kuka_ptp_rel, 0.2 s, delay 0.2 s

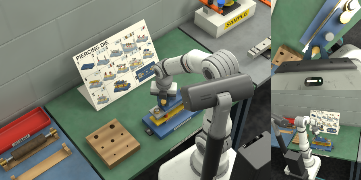R joints -2 -1 137 0 44 44, 373 13 152, 0 0 -100, -67 -75 0, 27. Torso joints 466. Base. Camera -519 674 1556, 56 -33 -76, -55 -83 -5

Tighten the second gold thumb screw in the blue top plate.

PTP_REL {A1 0.02, A2 0.02, A3 -0.01, A4 0.04, A5 0.01, A6 24.87}
GRIP(18.6)
